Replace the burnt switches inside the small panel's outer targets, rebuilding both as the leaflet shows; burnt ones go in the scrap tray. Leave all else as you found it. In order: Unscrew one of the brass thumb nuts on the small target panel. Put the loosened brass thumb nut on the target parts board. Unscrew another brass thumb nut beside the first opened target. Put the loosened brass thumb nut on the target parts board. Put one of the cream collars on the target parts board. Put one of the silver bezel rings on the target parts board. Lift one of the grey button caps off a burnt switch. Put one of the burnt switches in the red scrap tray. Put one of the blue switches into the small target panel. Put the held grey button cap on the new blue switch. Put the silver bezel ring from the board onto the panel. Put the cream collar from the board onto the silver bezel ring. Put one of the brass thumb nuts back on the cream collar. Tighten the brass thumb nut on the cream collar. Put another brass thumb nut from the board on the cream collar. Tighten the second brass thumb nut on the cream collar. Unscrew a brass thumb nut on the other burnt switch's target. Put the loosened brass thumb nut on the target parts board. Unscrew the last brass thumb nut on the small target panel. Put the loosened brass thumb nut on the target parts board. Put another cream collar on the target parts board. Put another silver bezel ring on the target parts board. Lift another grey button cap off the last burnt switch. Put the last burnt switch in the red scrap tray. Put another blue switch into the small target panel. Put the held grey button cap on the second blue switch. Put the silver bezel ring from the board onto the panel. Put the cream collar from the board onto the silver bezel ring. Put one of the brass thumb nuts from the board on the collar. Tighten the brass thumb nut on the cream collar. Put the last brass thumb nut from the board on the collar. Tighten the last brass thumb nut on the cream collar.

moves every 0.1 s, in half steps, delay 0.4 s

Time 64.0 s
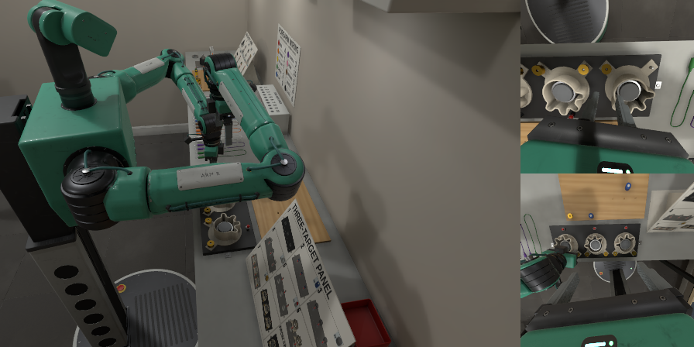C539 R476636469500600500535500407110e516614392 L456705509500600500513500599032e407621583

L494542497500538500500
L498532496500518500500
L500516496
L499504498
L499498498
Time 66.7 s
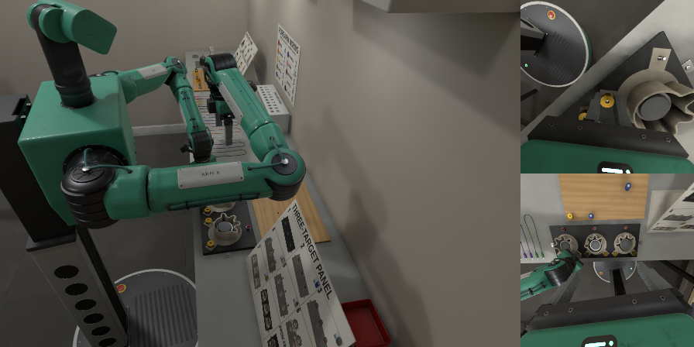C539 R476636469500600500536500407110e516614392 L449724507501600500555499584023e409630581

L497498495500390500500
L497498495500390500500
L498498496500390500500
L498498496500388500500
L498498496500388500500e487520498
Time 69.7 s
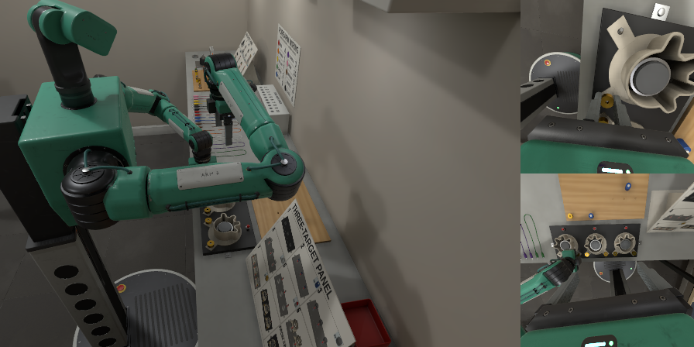C539 R476636469500600500536500407110e516614392 L449723508500600500598500520022e386664576

hold
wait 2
L501498497500544500500
L501498497500590500500
L500498500502608499500e517472511
L499498498500610500500e517470511
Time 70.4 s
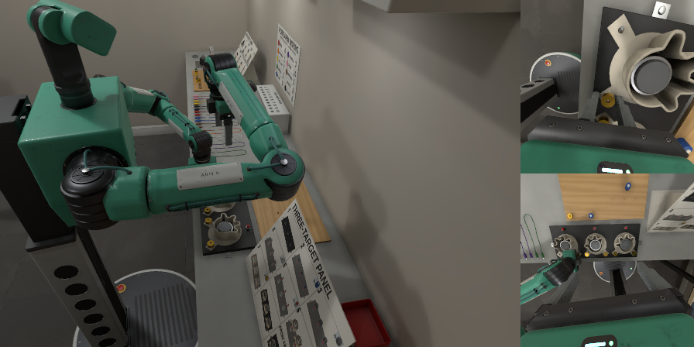C539 R476636469500600500535500407110e516614392 L448723507500600500598500519032e386664576

L499498498500610500500e516474510
L499498498500610500500e515478508
L498496496500610500500e515478508
L498496496500610500500e515476508
L498498496500608500500e516478505
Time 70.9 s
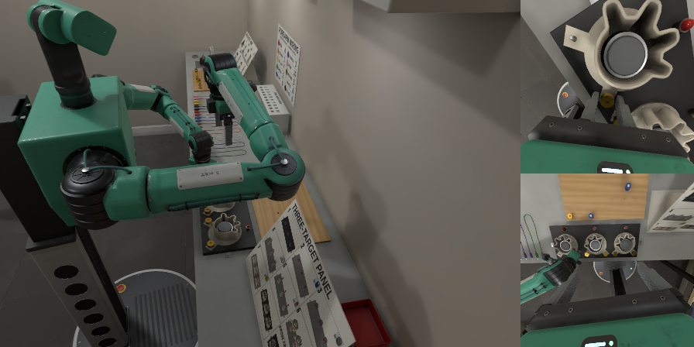C539 R476636469500600500536500407110e516614392 L449723507500600500581500441032e390658578

L499498498500610500500e516478505
L499498498500608500500e516478505
L499498498500608500500e516478505
L499498498500610500500e515478503
L499498498500610500500e515478503
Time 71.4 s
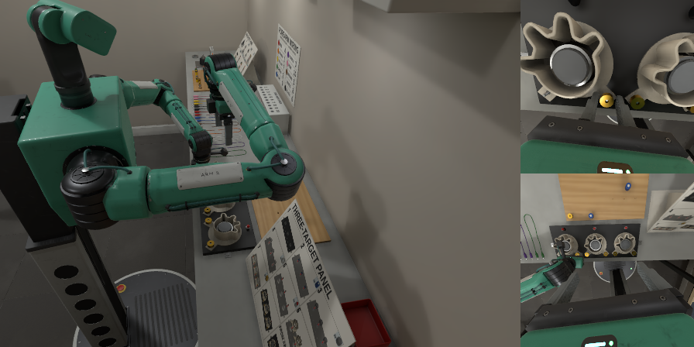C539 R476636469500600500535500407110e516614392 L448723507500600500501500400032e393653580

L499498498500610500500e515478503
L497498499502610499500e515478503
L499496498502610499500e515478503
L499496498500610500500e517478502
L499498498500608500500e517476502
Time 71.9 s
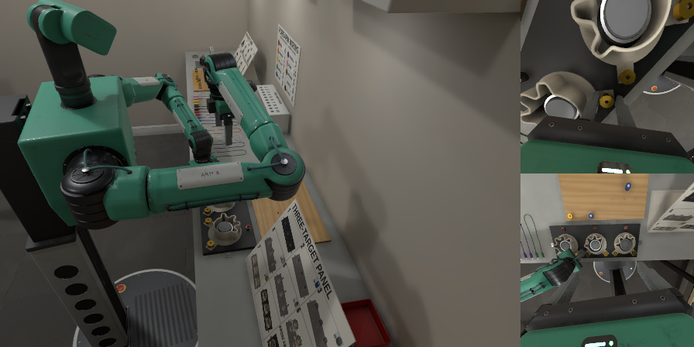C539 R476636469500600500536500407110e516614392 L448723507500600499416500446032e396647581

L499498498500608500500
L499498498500610500500
L498500496500610500500
L498498496500610500500
L499498498500610500500e520472499
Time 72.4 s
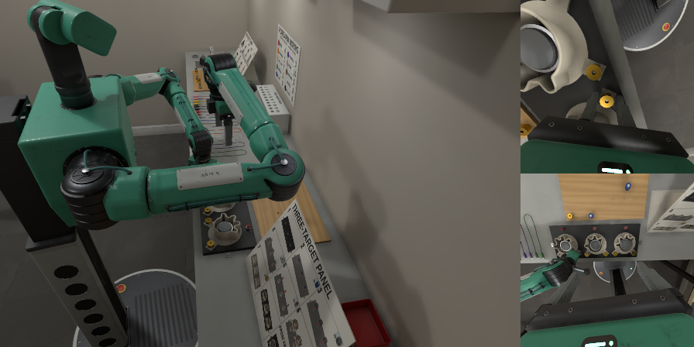C539 R476636469500600500535500407110e516614392 L448723507500600500410500543032e400641582

L499498498500610500500e521470498
L498498496500608500500e521472498
L498498496500610500500e521474498
L499498498500602500500e519476497
L499498498500564500500e512484498
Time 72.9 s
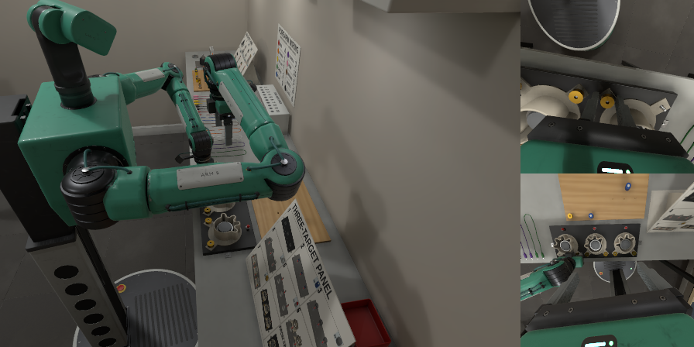C539 R476636469500600500536500407110e516614392 L448723507500600500490500599032e405635582

L498498496500524500500
hold
L499498498
L499498498500500500468
hold
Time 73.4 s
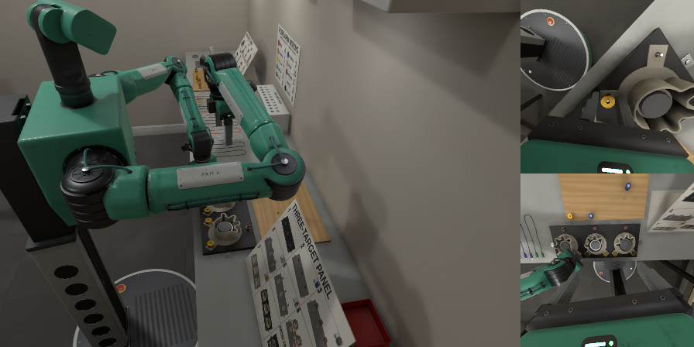C539 R476636469500600500535500407110e516614392 L448723507500600500570500571032e409629581

hold
hold
hold
hold
L496498497500454500500
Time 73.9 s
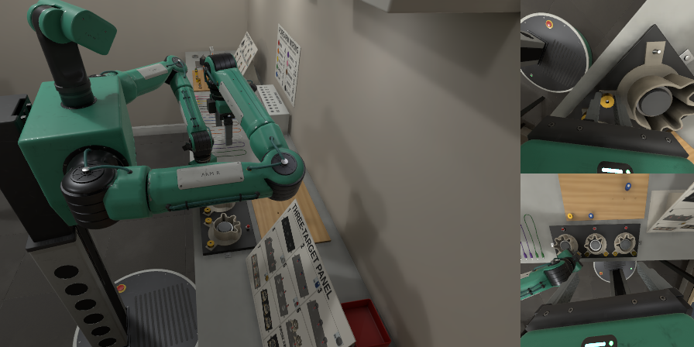C539 R476636469500600500536500407110e516614392 L449723507500600500572500570023e409628581

L498498496500408500500
L496498497500390500500
L496498497500390500500
L498498496500390500500
L498498496500388500500e487522500
L496498497500388500500e488520499
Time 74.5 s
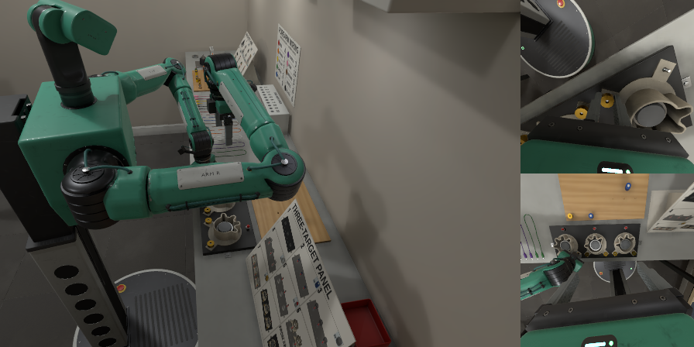C539 R476636469500600500535500407110e516614392 L449723507500600500536500593022e407631582

L496498497500388500500
L496498497500390500500
L496498497500390500500
L496498497500390500500
L496498497500388500500e487520498
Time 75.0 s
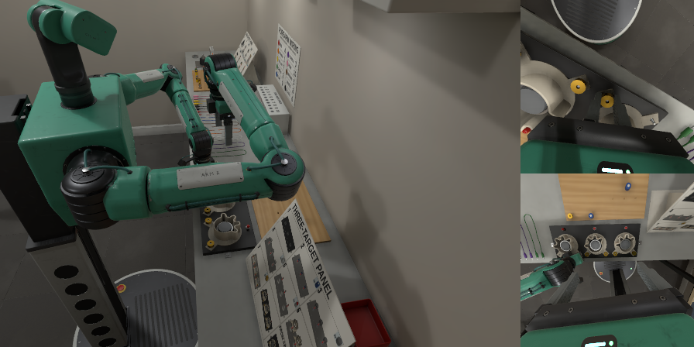C539 R476636469500600500535500407110e516614392 L449723507500600500432500573022e402639582

L496498497500390500500e489518497
L496498497500390500500e487520498
L496496497500390500500e487522496
L498496496500388500500e487524496
L498496496500390500500e488522495
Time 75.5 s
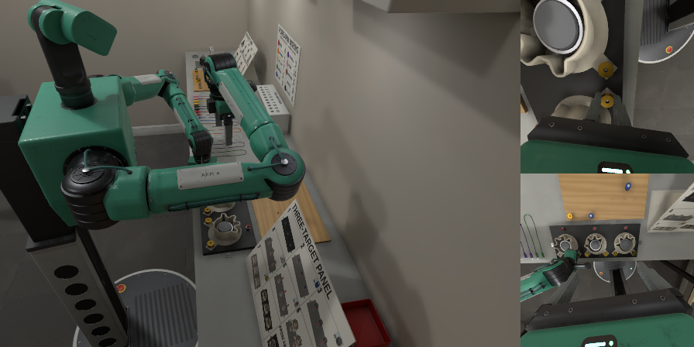C539 R476636469500600500535500407110e516614392 L449723507500600500400500491022e398644582

L498496496500390500500e488522495
L498496496500390500500e488522495
L498496496500390500500e487522493
L498496496500392500500e487522493
L498496496500390500500e487522493
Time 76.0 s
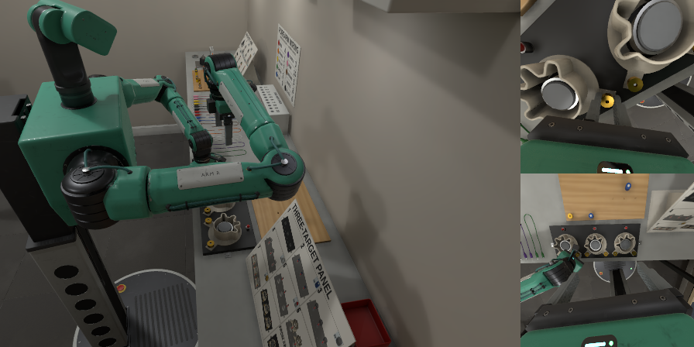C539 R476636469500600500536500407110e516614392 L449723507500600500465500406022e394651580

L498496496500390500500e487524493
L498496496500392500500e487522493
L498498496500390500500e487524493
L498498496500390500500e488524490
L498498496500390500500e487526489
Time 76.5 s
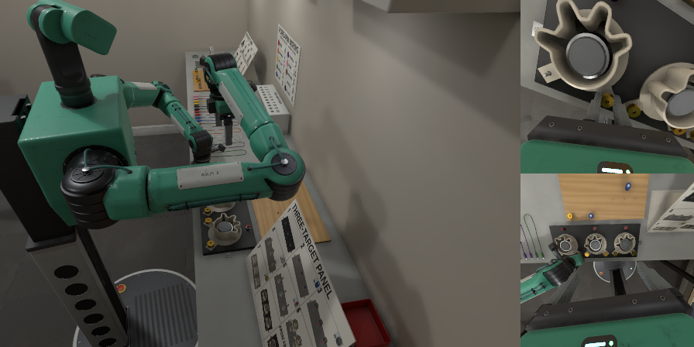C539 R476636469500600500536500407110e516614392 L449723507500600500553500415022e391656579

L498498496500398500500e488524490
L498498496500436500500
L498498496500476500500
hold
hold
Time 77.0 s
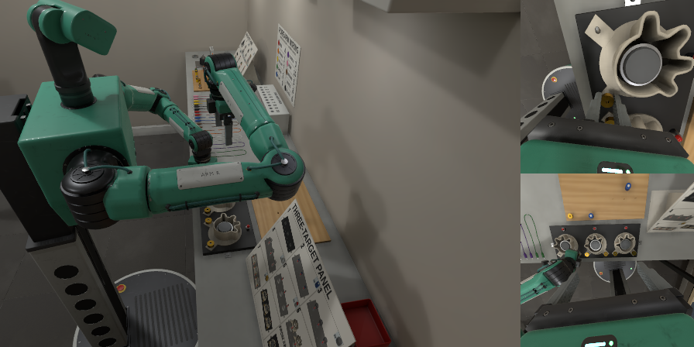C539 R476636469500600500536500407110e516614392 L449723507500600500600500509022e387663576

L498498496500500500514
L498498496500500500510
hold
hold
L499498498
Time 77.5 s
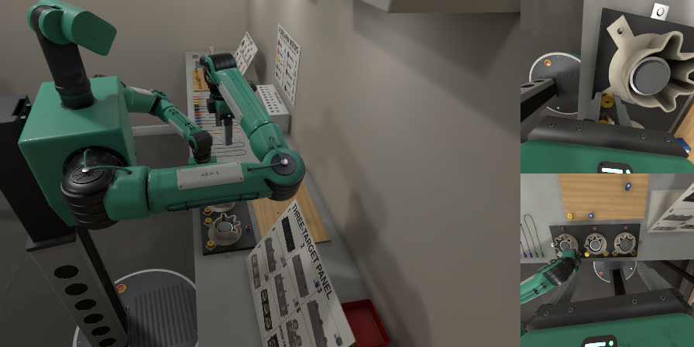C539 R476636469500600500536500407110e516614392 L449723507500600500598500520022e386664576

hold
hold
hold
L499498498500546500500
L499498498500592500500
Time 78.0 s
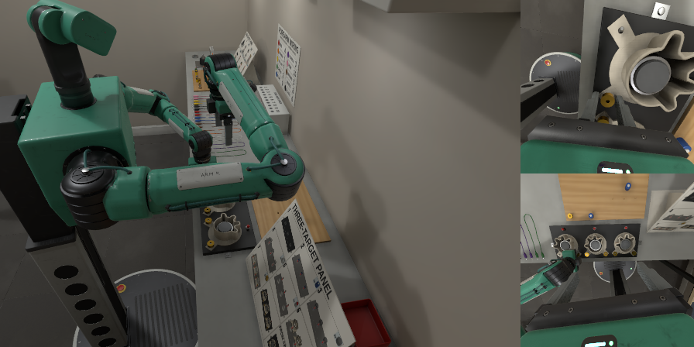C539 R476636469500600500536500407110e516614392 L448723507500600500598500520032e386664576

L499498498500608500500
L496500497500608500500e516472510
L498498496500610500500e519470510
L501498497500608500500e518474509
L499498498500610500500e515478508
L499498498500610500500e515478508
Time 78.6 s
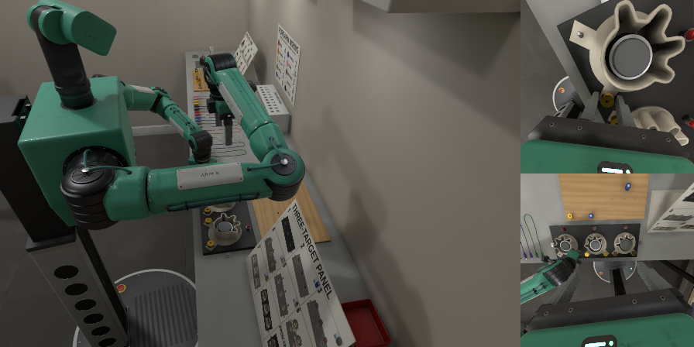C539 R476636469500600500536500407110e516614392 L448723507500600500591500458032e388661577

L499498498500610500500e514478506
L499498498500610500500e516478505
L499498498500608500500e516478505
L499498498500608500500e516478505
L499498498500608500500
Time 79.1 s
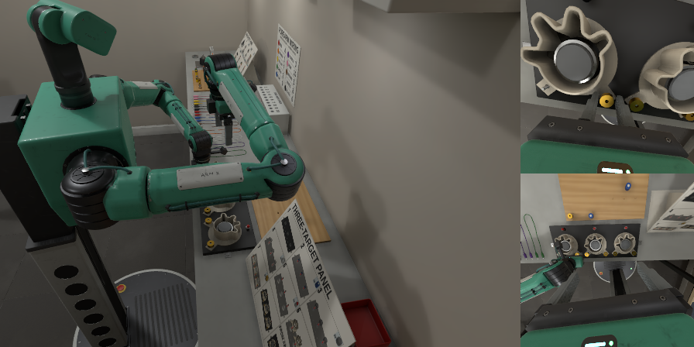C539 R476636469500600500535500407110e516614392 L448723507500600500512500401032e392654579

L499498498500612500500
L498498496500610500500
L498498496502608499500
L499498498502610499500e520474503
L502496499500610500500e520470503
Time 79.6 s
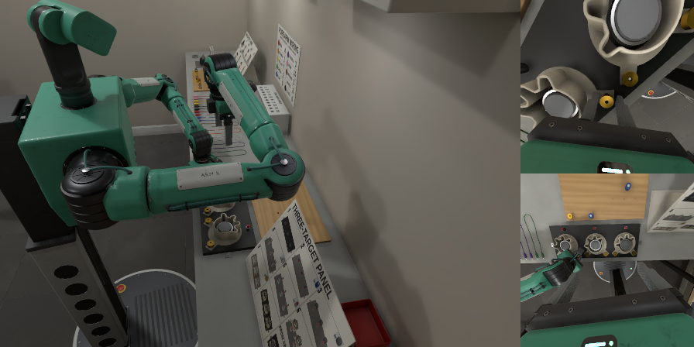C539 R476636469500600500535500407110e516614392 L448723507500600500415500447032e396647581

L502496499500610500500e519474501
L499498498500610500500e516478501
L496498497500608500500e516478501
L498498496500610500500e518476500
L498498496500610500500e520476499
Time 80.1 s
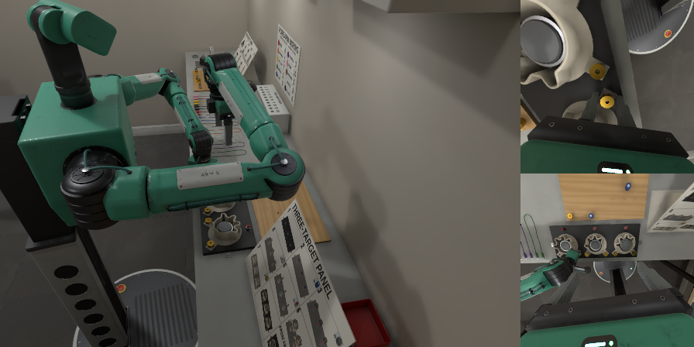C539 R476636469500600500536500407110e516614392 L449723507500600500406500534032e400642582

L498498496500608500500e520476499
L498498496500608500500e520476499
L501496497500610500500e521474496
L501496497500608500500e521472496
L499498498500602500500e519474497
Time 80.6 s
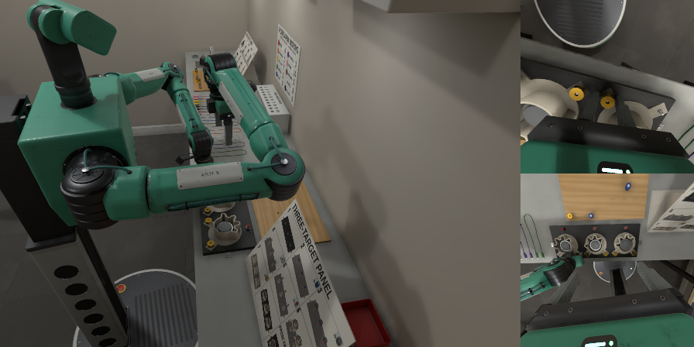C539 R476636469500600500536500407110e516614392 L448723507500600500480500598032e404636582

L499498498500566500500e512484498
Le504494500
hold
hold
L499498498500500500468
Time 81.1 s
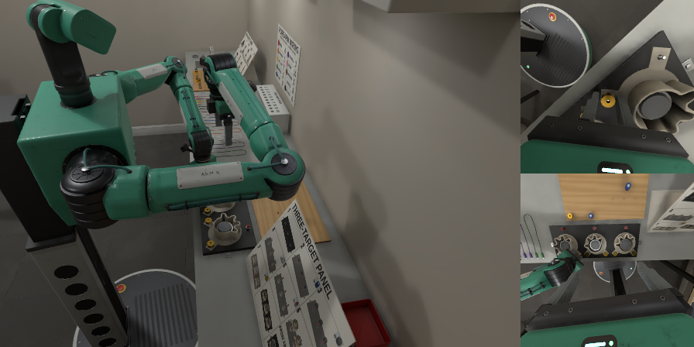C539 R476636468500600500535500407110e516614392 L449723507500600500571500571032e410628581

hold
hold
hold
hold
hold
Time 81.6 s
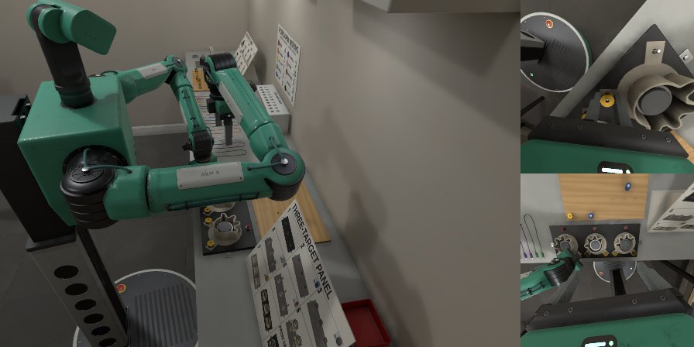C539 R476636469500600500536500407110e516614392 L449723507500600500571500570024e410628581

L495498496500454500500
L496498497500410500500
L496498497500392500500
L495500496500388500500
L495500496500388500500e487524500
L495500496500390500500
L499500494500390500500
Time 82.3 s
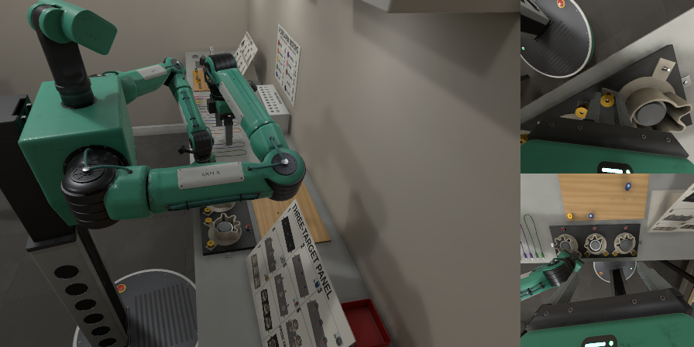C539 R476636469500600500535500407110e516614392 L449723507500600500537500593023e408631582

L500500496500388500500
L500500496500388500500
L500500496500388500500e489522497
L500502496500388500500e490520498
L500502496500388500500
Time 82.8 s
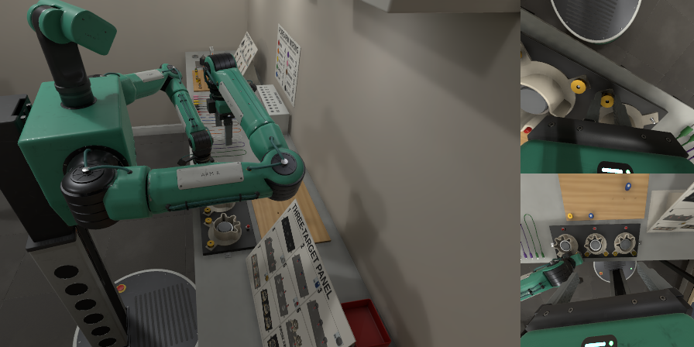C539 R476636469500600500536500407110e516614392 L449723507500600500433500574022e402639582

L500502496500390500500
L499500494500390500500
L497500495500388500500
L497500495500390500500e487520498
L497500495500388500500e489518497
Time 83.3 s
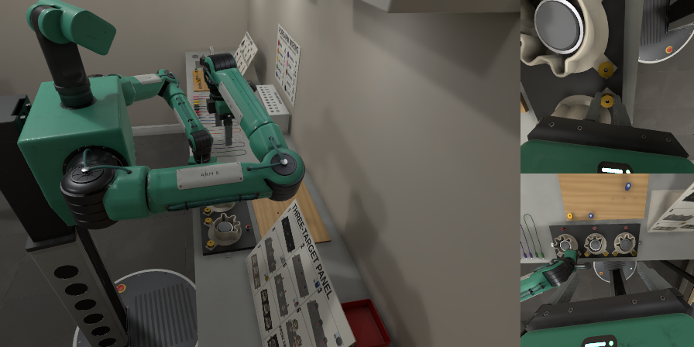C539 R476636469500600500535500407110e516614392 L449723507500600500400500492022e399644582

L498500496499388498500e487522496
L498500496499390498500e486524494
L498500496500388500500e486524494
L498500496500388500500e487524493
L498500496500390500500e487524493
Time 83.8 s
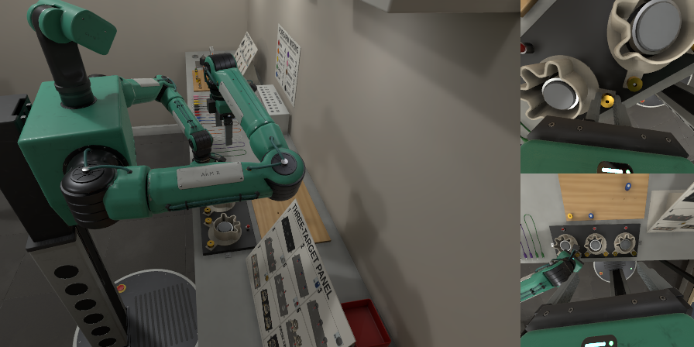C539 R476636469500600500535500407110e516614392 L449723507500600500455500411022e395649580

L498500496500390500500e487524493
L497500495500388500500e486524491
L497500495500388500500e486526491
L497500495500388500500e486526489
L497500495500388500500e486526489
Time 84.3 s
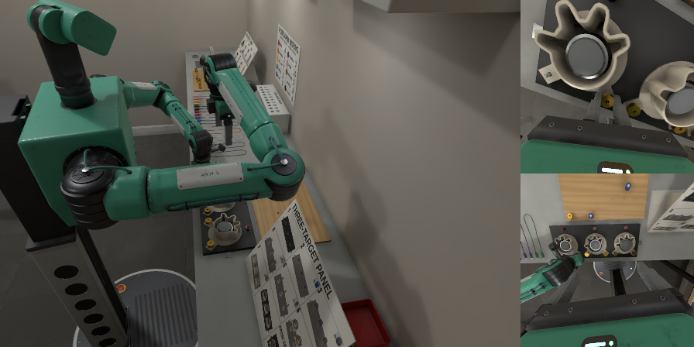C539 R476636469500600500535500407110e516614392 L449723507500600500552500415022e391655579

L497498495500396500500e488526490
L497498495500434500500
L497498495500476500500
hold
hold
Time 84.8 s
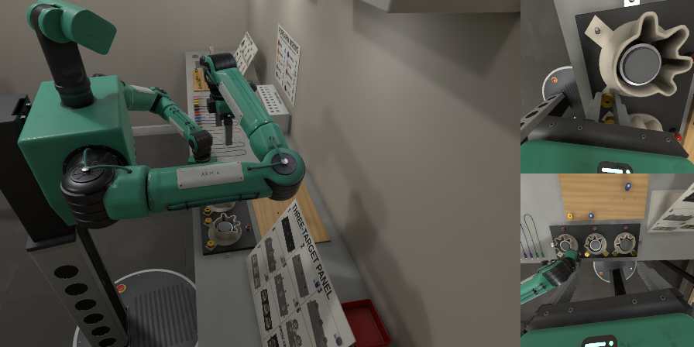C539 R476636469500600500536500407110e516614392 L449723507500600500600500509022e387663576

L497498495500500500514
L497498495500500500510
hold
hold
L500500500
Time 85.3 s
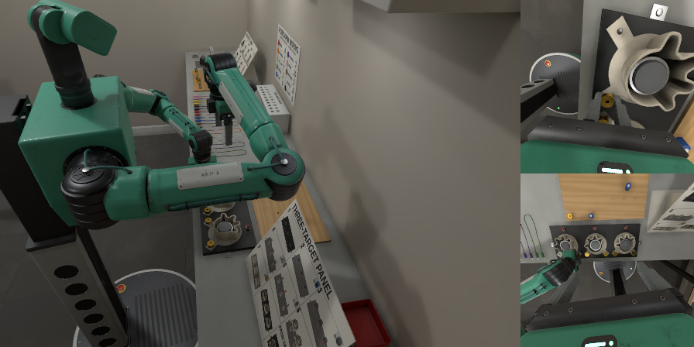C539 R476636469500600500536500407110e516614392 L449723507500600500598500519024e386664576

hold
hold
hold
L499498498500544500500
L499498498500590500500
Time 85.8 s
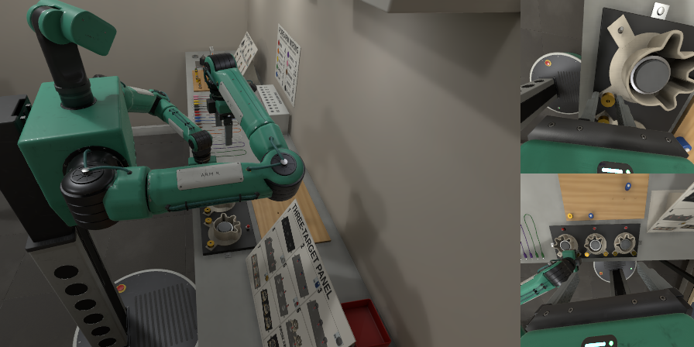C539 R476636469500600500535500407110e516614392 L448723507500600500598500519032e386664576

L500498500500608500500e516472510
L499498498500610500500e517472511
L498498496500610500500e516474510
L498498496500610500500e515478508
L499498498500610500500e515476508
L499498498500610500500e517478507
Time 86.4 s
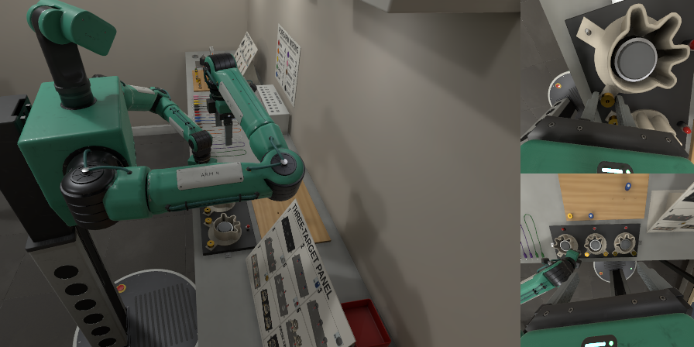C539 R476636469500600500536500407110e516614392 L449723507500600500595500468032e388661577

L501498497500610500500e516478505
L500498496500610500500e516480505
L498498496500610500500e516478505
L497498499500608500500e516478505
L499498498500608500500e515478503
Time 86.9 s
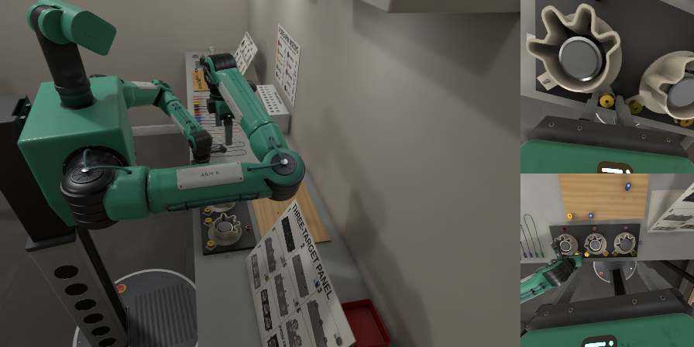C539 R476636469500600500535500407110e516614392 L448723507500600500522500402032e392654580

L499498498500610500500e515478503
L499498498500610500500e517478502
L499498498502610499500e517478502
L499496498502610499500
L499498498500610500500
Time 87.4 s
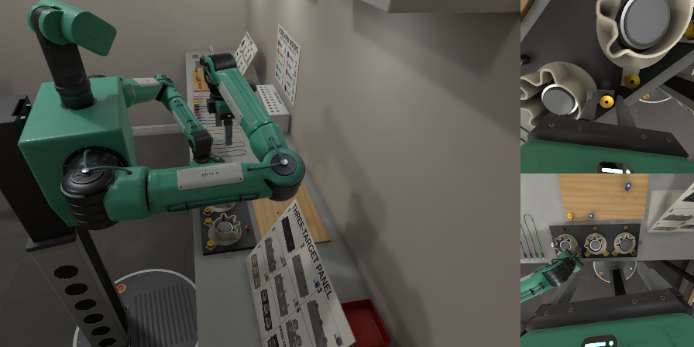C539 R476636469500600500535500407110e516614392 L448723507500600500429500430032e396648581

L497500499500608500500
L499498498500608500500
L498498496500608500500e521474501
L498498496500610500500e522472500
L499498498500610500500e518474500
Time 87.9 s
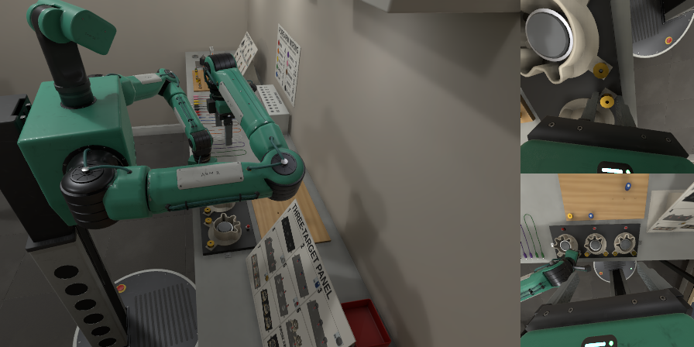C539 R476636469500600500536500407110e516614392 L448723507500600500403500525032e400642582

L499498498500608500500e518476500
L499498498500610500500e520474499
L498498496500610500500e520474499
L499496498500610500500
L497498499500602500500
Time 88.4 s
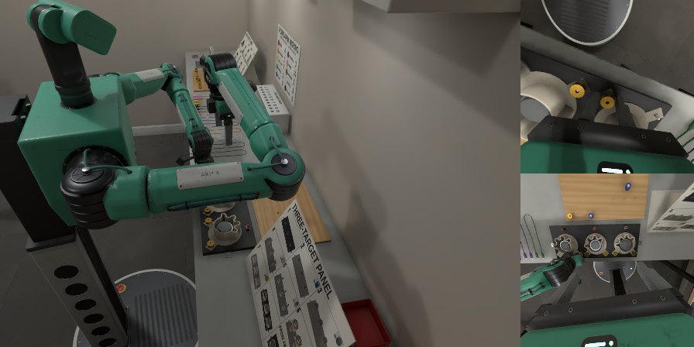C539 R476636469500600500536500407110e516614392 L448723507500600500470500595032e404636582

L499498498500564500500
hold
L498498496
L498498496500500500500
hold
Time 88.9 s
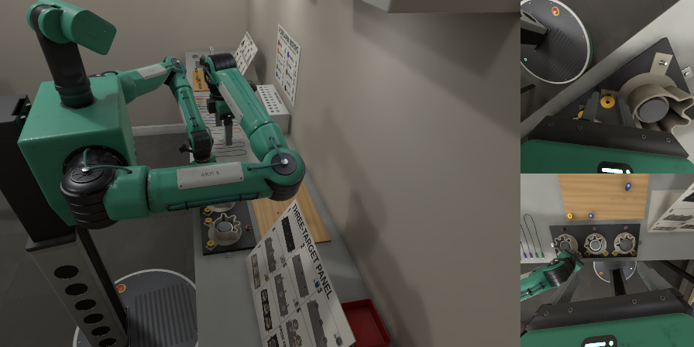C539 R476636469500600500536500407110e516614392 L448723507500600500569500573032e409629581

L499498498500500500468
hold
hold
hold
hold
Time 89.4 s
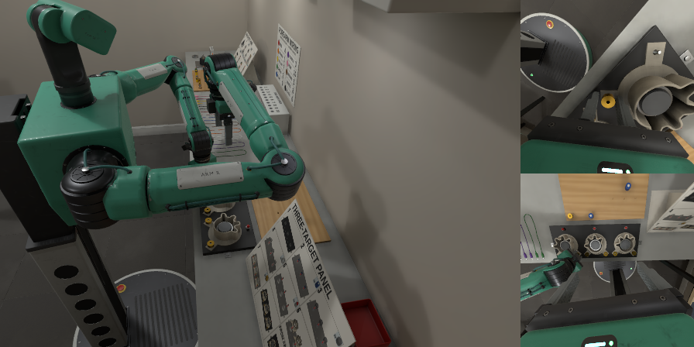C539 R476636469500600500536500407110e516614392 L449723507500600500571500570024e409628581

hold
L498494496500484500500
L498490496500464500500
L498490496500434500500
L498490496500408500500
L498490496500396500500
L498490496500392500500e488518502
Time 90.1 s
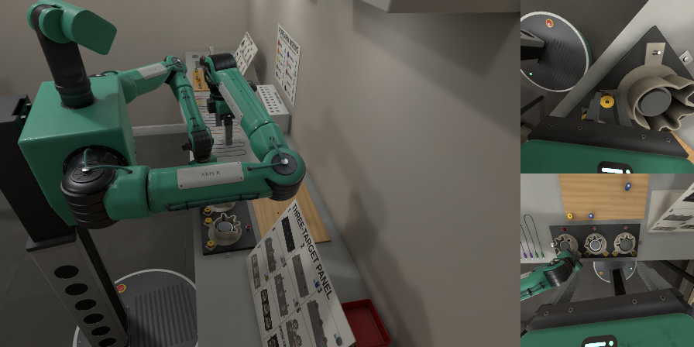C539 R476636469500600500536500407110e516614392 L449723507500600500566500576023e408629582

L498490496500392500500e489516501
L498490496500394500500e487518500
L498490496500394500500e484518499
L496490497500394500500e486518498
L496490497500394500500
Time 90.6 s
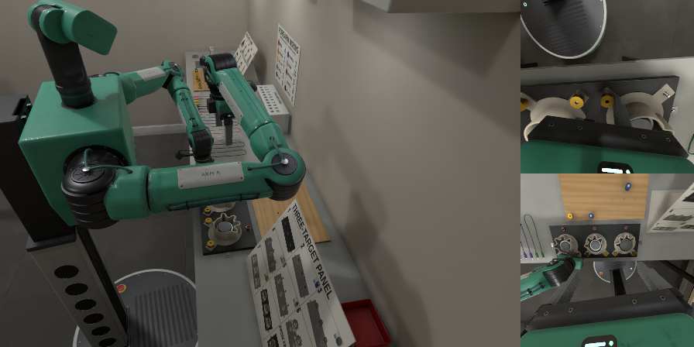C539 R476636469500600500535500407110e516615392 L449723507500600500484500599022e404635582

L496490497500392500500
L496490497500394500500
L496490497500392500500
L496490497500394500500e492516497
L498494496500392500500e492516497
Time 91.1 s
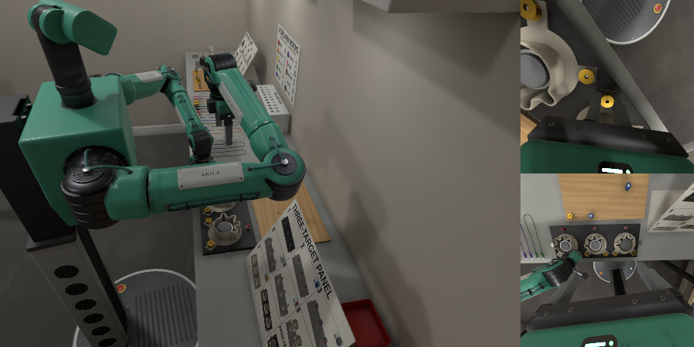C539 R476636469500600500535500407110e516614392 L449723507500600500413500550022e401640582

L499498498499394503500e491520496
L497500499499392503500e488522495
L496500497500392500500e488522495
L498500496502394499500e488520495
L496500497500394500500e490522494
